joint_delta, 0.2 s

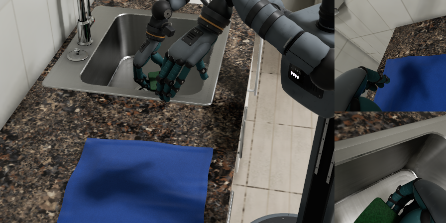R joints 32 112 -53 110 106 -45 18, 318 -412 871, -24 25 -94, 93 -21 -30, 45, tips 16 11 125, 21 73 126, 4 70 125, -13 67 122, -27 67 109. L joints 120 8 -79 76 81 -98 67, 476 -37 1138, 0 0 -100, -100 0 0, 96, tips 15 12 123, 21 -106 124, 4 -106 125, -13 -107 122, -28 -104 102. Torso joints 660. Camera 1029 753 1794, -43 -67 -61, -84 55 -1

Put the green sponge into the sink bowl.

R451458465495410575592485t499507500i500497499m500498500r500498499l500500500 L500500500501500500501500
